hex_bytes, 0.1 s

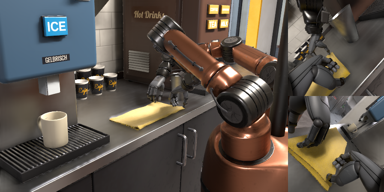R 66 414 1307, -2 100 -3, -64 -3 -77, 28, tips 13 19 104, 18 59 105, 3 59 105, -10 60 102. L 171 415 1240, 8 99 14, 72 4 -69, 28, tips 13 -19 104, 18 -60 105, 3 -59 105, -10 -60 102. Camera 446, 0 29 96, 100 -1 0

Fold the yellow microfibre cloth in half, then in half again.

80080183E800800800A7B8008008008008008008008008008008008007F6802838800800800A73800800800800800800800800800800800800
